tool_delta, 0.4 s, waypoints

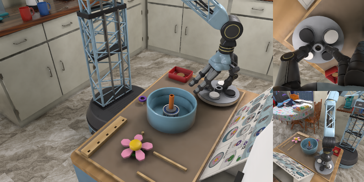R 358 599 866, 0 100 0, -98 0 -17, 42, tips 0 -34 176, 30 123 158, 0 32 179, -30 122 159. Camera 666, -2 58 82, 100 4 0

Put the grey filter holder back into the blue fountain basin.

R500499503500500500501t500501500i500501499m500499500r500504496
